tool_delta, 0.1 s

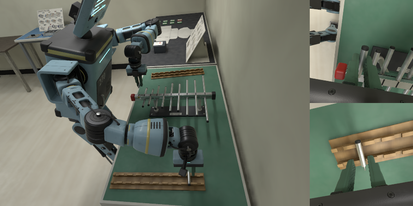R 47 743 468, 1 100 1, -100 1 9, 24. L -171 639 1016, 1 100 -1, 99 -1 -13, 10. Base. Camera 808, -8 61 79, 99 12 0

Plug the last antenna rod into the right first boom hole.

R504500514 L500501522500500500490 B500500500
